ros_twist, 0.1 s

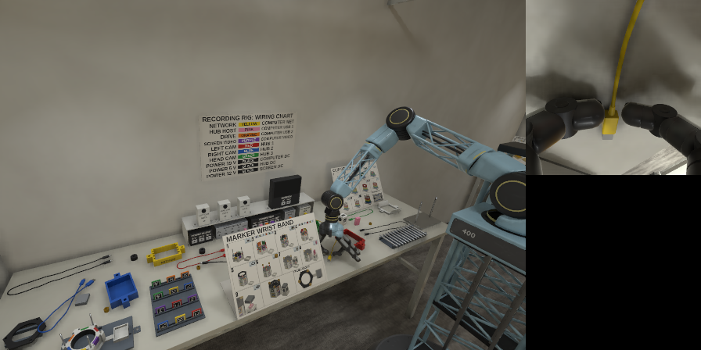R 299 -484 813, 2 21 -98, -68 72 14, 14, tips 0 -20 158, 30 124 157, 0 18 160, -30 125 157. Base. Camera 1077 231 1636, -43 -81 -39, -89 45 5

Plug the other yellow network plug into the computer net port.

twist: {linear: {x: -0.001, y: 0.000, z: -0.023}, angular: {x: 0.00, y: 0.00, z: 0.00}}
gripper: {position: 0.014}
thumb: {thumb_x: 0.000, thumb_y: 0.000, thumb_z: 0.000}
index: {index_x: 0.000, index_y: 0.000, index_z: 0.000}
middle: {middle_x: 0.000, middle_y: 0.000, middle_z: 0.000}
ring: {ring_x: 0.000, ring_y: 0.000, ring_z: 0.000}
cmd_vel: {linear: {x: 0.000, y: 0.000}, angular: {z: 0.00}}
